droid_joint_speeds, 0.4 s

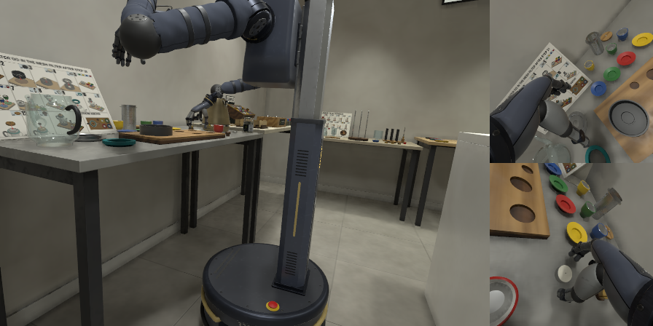R joints 53 67 -77 103 78 -36 -12, 501 -273 836, 1 0 -100, 71 71 0, 69, tips 15 6 124, 24 92 126, 6 88 125, -10 40 66, -22 39 60. L joints 48 52 -25 126 63 -96 29, 480 230 1075, 0 0 -100, -94 34 0, 96, tips 15 12 123, 21 -106 124, 4 -106 125, -13 -107 122, -28 -104 102. Torso joints 713. Base. Camera -228 1029 931, 32 -93 -19, -94 -34 7

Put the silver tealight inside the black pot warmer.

[-0.05, -0.04, -0.02, -0.06, -0.02, 0.06, -0.03, 0.45, 0.000, 0.011, 0.001, 0.000, -0.013, 0.000, 0.000, -0.010, 0.000, 0.000, 0.000, 0.000, 0.000, 0.000, 0.000, 0.00, 0.00, 0.00, 0.00, 0.00, 0.00, 0.00, 0.00, 0.000, 0.000, 0.000, 0.000, 0.000, 0.000, 0.000, 0.000, 0.000, 0.000, 0.000, 0.000, 0.000, 0.000, 0.000, 0.000, 0.000, 0.000, 0.000]
